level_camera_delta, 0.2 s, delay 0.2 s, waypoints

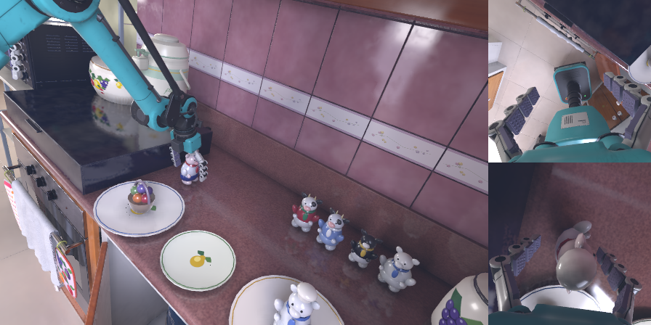R -81 518 816, 15 96 23, 83 0 -56, 103. L -577 269 704, 0 100 0, 100 0 9, 116. Camera 560, 10 48 87, 98 -20 0

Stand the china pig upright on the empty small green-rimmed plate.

R500499500500500500437 L500500500500500500500
